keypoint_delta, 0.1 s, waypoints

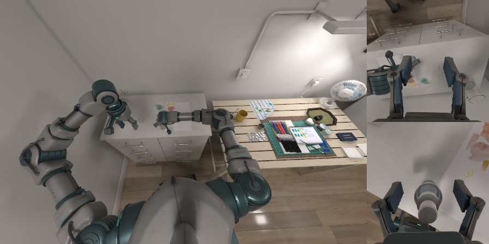R -166 790 487, -25 89 39, 82 -1 57, 84. L -262 512 295, -2 100 0, -99 -2 13, 55. Base. Head -15 58. Camera 1697, 0 85 53, 100 0 0

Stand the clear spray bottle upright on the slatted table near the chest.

R500500500515500510485500490 L500500500500500500500500500 B500500500 E501500
